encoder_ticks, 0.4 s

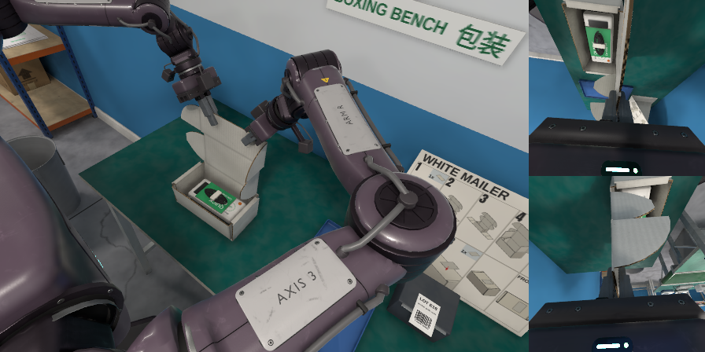R joints 102 20 -95 77 -62 32 61, 546 60 267, -9 57 -82, -99 -12 2, 6. L joints 115 54 -111 95 -59 38 58, 536 172 267, 3 -58 -82, 99 11 -3, 2. Torso joints 715. Base. Camera 137 -300 732, 55 40 -74, 66 -74 9
3205,2279,969,2923,1346,2414,2744,6,3354,2666,781,3125,1376,2480,2707,2,715,0,0,2048

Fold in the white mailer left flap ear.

3206,2276,969,2921,1344,2415,2745,3,3353,2668,783,3125,1378,2479,2711,42,715,0,0,2048
